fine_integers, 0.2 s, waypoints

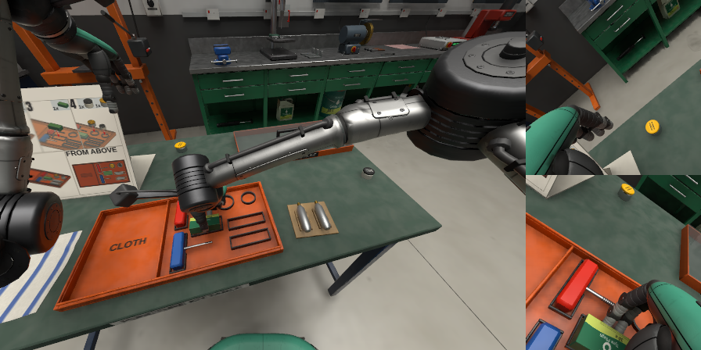R 395 142 885, -14 6 -99, 97 22 -13, 28, tips 14 24 124, 24 66 126, 6 67 125, -10 43 55, -22 42 51. L 578 324 1112, 0 0 -100, -98 -17 0, 96, tips 15 12 123, 21 -106 124, 4 -106 125, -13 -107 122, -28 -104 102. Base. Head 0 34. Camera 160 0 1264, 72 0 -69, 0 -100 0
39507,14227,88508,-18751,-23274,631,2799,1434,2364,12425,2396,6626,12584,577,6702,12486,-999,4335,5548,-2184,4185,5070,57829,32414,111235,24055,-20173,23,9600,1504,1200,12308,2110,-10571,12422,397,-10625,12528,-1255,-10689,12155,-2811,-10444,10218,0,0,0,11,5995

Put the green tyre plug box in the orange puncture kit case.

39867,14033,88419,-18744,-23318,632,1338,1730,5364,11430,2156,4924,12055,526,5457,12023,-1012,4364,5526,-2118,4101,5127,57820,32412,111255,24057,-20174,24,9600,1501,1199,12308,2112,-10567,12423,397,-10621,12530,-1257,-10690,12154,-2812,-10441,10220,2,1,0,12,5978
